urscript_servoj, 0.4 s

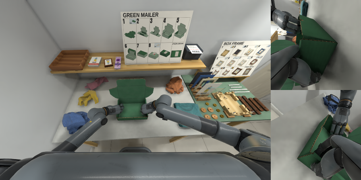R joints 16 52 -57 121 47 -51 -33, 401 -90 49, 18 -12 -98, 1 99 -12, 4, tips 16 38 121, 25 58 123, 6 59 123, -14 60 121. L joints -12 39 -34 114 43 -28 -74, 453 142 23, 64 0 -77, -6 100 -5, 7, tips 17 -40 123, 25 -63 123, 6 -64 124, -14 -64 121. Torso joints 769. Base. Head 0 53. Camera 121 -2 715, 60 0 -80, 0 -100 0
servoj([0.2871, 0.9145, -1.0026, 2.1062, 0.8241, -0.8901, -0.5766]) # right
rq_move(245) # right
set_thumb([0.016, 0.038, 0.121]) # right
set_index([0.025, 0.058, 0.123]) # right
set_middle([0.006, 0.059, 0.123]) # right
set_ring([-0.014, 0.060, 0.121]) # right
servoj([-0.2061, 0.6857, -0.5911, 1.9832, 0.7454, -0.4817, -1.2895]) # left
rq_move(236) # left
set_thumb([0.017, -0.040, 0.123]) # left
set_index([0.025, -0.063, 0.123]) # left
set_middle([0.006, -0.064, 0.124]) # left
set_ring([-0.014, -0.064, 0.121]) # left
set_torso([0.769])
set_base([0.000, 0.000, 0.0000])
set_head([-0.0001, 0.9256])

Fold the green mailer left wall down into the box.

servoj([0.2898, 0.9043, -1.0108, 2.0900, 0.8238, -0.8934, -0.5768]) # right
rq_move(255) # right
set_thumb([0.020, 0.057, 0.113]) # right
set_index([0.024, 0.050, 0.120]) # right
set_ring([-0.014, 0.059, 0.121]) # right
servoj([-0.2281, 0.6925, -0.6218, 1.9495, 0.7448, -0.3500, -1.3879]) # left
rq_move(255) # left
set_thumb([0.017, -0.046, 0.121]) # left
set_index([0.025, -0.063, 0.124]) # left
set_ring([-0.014, -0.062, 0.120]) # left
set_torso([0.767])
set_base([0.000, 0.000, -0.0002])
